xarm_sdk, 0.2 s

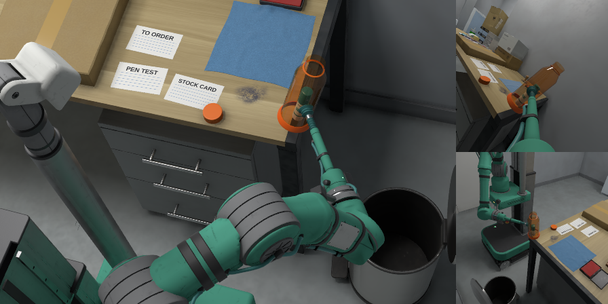R 187 591 881, -54 84 0, 61 39 69, 0. Camera 426 -211 2265, -23 42 -88, 95 29 -11
arm.set_servo_cartesian([187.2, 590.8, 881.0, 90.1, -46.6, -147.2])
arm.set_gripper_position(0)

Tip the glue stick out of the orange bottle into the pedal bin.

arm.set_servo_cartesian([230.9, 574.0, 872.5, 89.7, -55.4, -147.4])
